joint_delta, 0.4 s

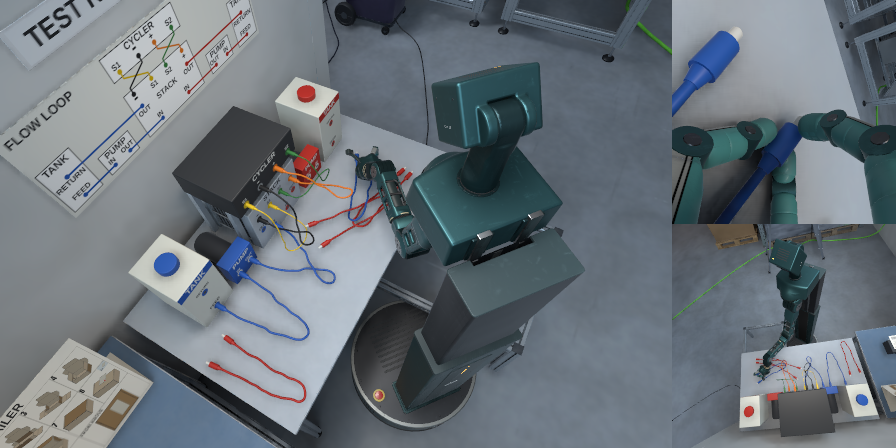R joints 5 12 87 17 -57 71, 618 -86 838, 65 -49 -58, -29 -87 41, 17, tips 0 -15 151, 18 10 152, -13 8 151. Torso joints 685. Base. Camera -275 332 2055, 49 -13 -86, -36 -93 -6

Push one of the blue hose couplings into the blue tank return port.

R518490549543459473484t500505498i491495496m507495496 B500500500
